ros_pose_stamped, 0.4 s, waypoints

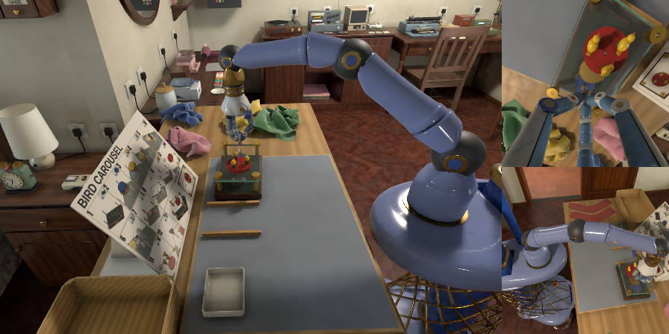R 594 -268 148, -3 0 -100, 100 -9 -3, 2, tips 0 -11 147, 7 4 145, -6 4 146. Base. Camera 557 602 648, 0 -81 -58, -100 2 -3
pose: {position: {x: 0.5945, y: -0.2682, z: 0.1482}, orientation: {x: -0.738, y: -0.675, z: 0.012, w: 0.011}}
gripper: {position: 0.0019}
thumb: {thumb_x: 0.0000, thumb_y: -0.0110, thumb_z: 0.1468}
index: {index_x: 0.0071, index_y: 0.0044, index_z: 0.1452}
middle: {middle_x: -0.0062, middle_y: 0.0041, middle_z: 0.1458}
base: {forward: 0.0000, left: 0.0000, turn_left: 0.000}

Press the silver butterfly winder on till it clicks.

pose: {position: {x: 0.5963, y: -0.2783, z: 0.1282}, orientation: {x: -0.730, y: -0.683, z: 0.013, w: 0.007}}
gripper: {position: 0.0000}
thumb: {thumb_x: 0.0000, thumb_y: -0.0019, thumb_z: 0.1421}
index: {index_x: 0.0041, index_y: -0.0015, index_z: 0.1422}
middle: {middle_x: -0.0033, middle_y: -0.0029, middle_z: 0.1428}
base: {forward: 0.0000, left: 0.0005, turn_left: 0.000}
